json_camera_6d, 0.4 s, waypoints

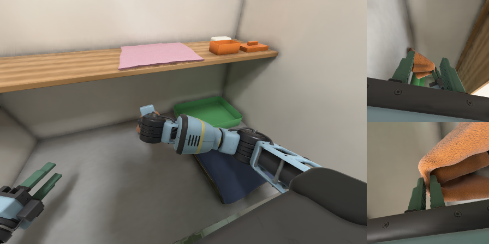R -151 -31 581, -29 -24 93, 20 93 31, 9. L -390 151 390, 8 -57 82, 21 -79 -57, 46. Base. Head -22 42. Camera 1327, 0 -74 -67
{"right": {"position": [-0.151, -0.031, 0.581], "rotation": [0.936, -0.278, 0.218, 0.203, 0.929, 0.309], "gripper": 0.009}, "left": {"position": [-0.390, 0.151, 0.390], "rotation": [-0.975, -0.214, -0.054, 0.206, -0.794, -0.572], "gripper": 0.046}, "base": [0.000, 0.000, 0.000], "head": [-0.385, 0.733]}

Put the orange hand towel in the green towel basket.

{"right": {"position": [-0.144, 0.002, 0.571], "rotation": [0.936, -0.284, 0.205, 0.230, 0.939, 0.254], "gripper": 0.004}, "left": {"position": [-0.389, 0.151, 0.390], "rotation": [-0.975, -0.214, -0.054, 0.206, -0.794, -0.572], "gripper": 0.046}, "base": [0.000, 0.000, 0.000], "head": [-0.383, 0.734]}
